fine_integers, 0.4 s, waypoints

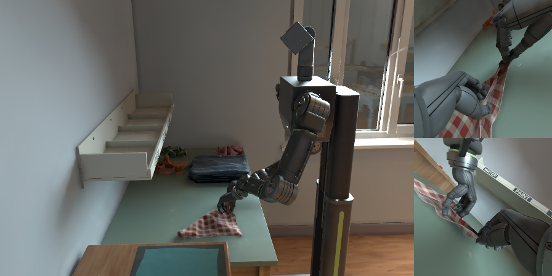R 353 -112 32, 62 24 -75, 69 28 67, 0, tips 12 36 105, 17 43 106, 4 38 105, -10 38 102, -23 40 92. L 374 -15 14, 8 -4 -100, -86 50 -9, 17, tips 13 -25 104, 17 -54 105, 3 -55 105, -11 -54 102, -23 -56 92. Base. Camera 453 1501 867, 0 -95 -31, -100 0 -2
35295,-11201,3167,14651,21600,8204,0,1212,3646,10512,1668,4291,10561,428,3792,10500,-1043,3843,10234,-2346,3963,9167,37394,-1502,1424,-15450,26791,-1130,1685,1263,-2510,10385,1742,-5387,10471,314,-5524,10475,-1079,-5365,10204,-2327,-5593,9219,0,0,0

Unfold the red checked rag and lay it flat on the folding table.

35300,-11208,3167,14645,21596,8201,0,1400,5251,9902,1634,3214,10117,420,3480,10344,-1042,3912,10232,-2338,3959,9166,36867,-1130,1464,-15282,26601,-1707,53,1363,-3691,10034,1740,-4774,10304,315,-5002,10378,-1082,-4859,10211,-2337,-4981,9122,2,-2,-1
